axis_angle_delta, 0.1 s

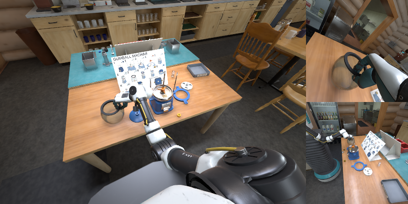R 572 -37 116, 19 29 -94, 49 80 34, 3, tips 16 36 123, 24 53 126, 9 54 126, -10 43 56, -22 42 51. Base. Head -25 48. Camera 85 -35 711, 57 -28 -77, -42 -91 2

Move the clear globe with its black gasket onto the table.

position: 0.0 0.0 0.2; rotation: 0.89 -0.44 0.16 0.2; gripper: 0.8; thumb: -0.1 -0.3 0.0; index: 0.0 0.4 0.0; middle: -0.2 0.4 0.0; ring: 0.0 0.0 0.0; little: 0.0 0.0 0.0
base: 0.0 0.0 0.0
head: 0.1 0.1
